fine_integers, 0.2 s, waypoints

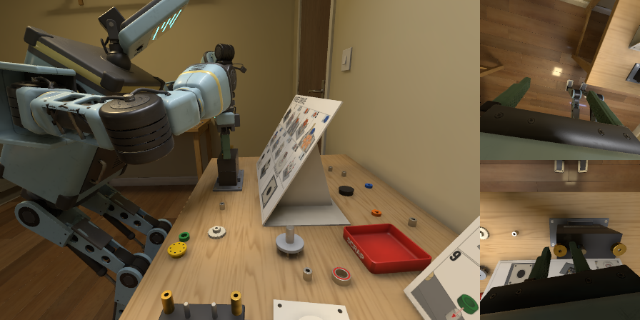R 485 -114 115, -1 1 -100, -23 97 1, 37. L 448 363 248, 0 0 -100, 0 -100 0, 110. Base. Camera 570 -757 297, -6 95 -30, 100 5 -5
48476,-11421,11500,3576,-31153,-161,3701,44757,36272,24756,31402,-7,-12,11000,0,0,0

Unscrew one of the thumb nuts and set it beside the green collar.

48492,-11432,11518,-7854,-30310,-111,3701,44756,36272,24756,31403,-7,-13,11000,2,-4,-5
